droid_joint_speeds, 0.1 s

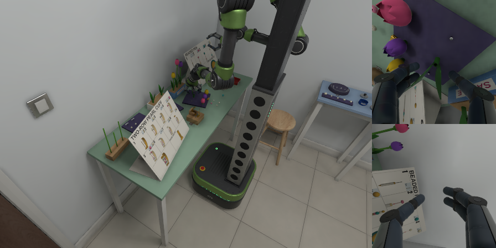R joints -3 -48 143 -1 -56 2, 380 -213 384, 98 2 -18, 18 0 98, 36, tips 0 -27 145, 12 26 147, -12 26 147. L joints -41 -6 82 -29 -56 -82, 382 -35 60, 3 -38 -93, 80 56 -21, 57, tips 0 38 146, 12 -36 147, -12 -36 147. Torso joints 838. Base. Camera -267 1138 983, 38 -62 -68, -84 -54 3

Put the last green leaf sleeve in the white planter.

[0.00, 0.00, 0.00, 0.00, 0.00, 0.00, 0.72, 0.000, 0.000, 0.000, 0.000, 0.000, 0.000, 0.000, 0.000, 0.000, 0.00, 0.00, 0.00, 0.00, 0.00, 0.00, 0.55, 0.000, 0.000, 0.000, 0.000, 0.000, 0.000, 0.000, 0.000, 0.000, 0.000, 0.000, 0.000, 0.00]
